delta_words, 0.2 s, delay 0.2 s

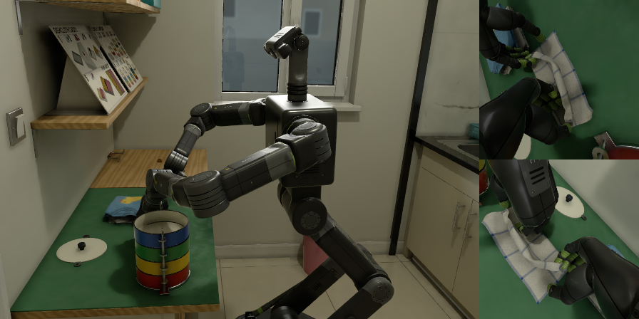R -278 675 1331, 11 99 -8, -88 6 -48, 36, tips 15 21 124, 21 72 125, 4 72 125, -12 72 122, -27 74 109. L -271 676 1182, -12 88 -46, 29 -41 -86, 35, tips 15 -21 125, 21 -71 125, 4 -72 125, -13 -73 122, -27 -74 109. Base. Camera 700, 1 31 95, 100 -3 0

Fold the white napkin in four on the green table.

R left 1 up 5 near 1 close 1t500500500i500499500m500500500r500500500l500500500 L up 6 open 1t500500500i500498501m500500500r500500500l500500500 B500500500
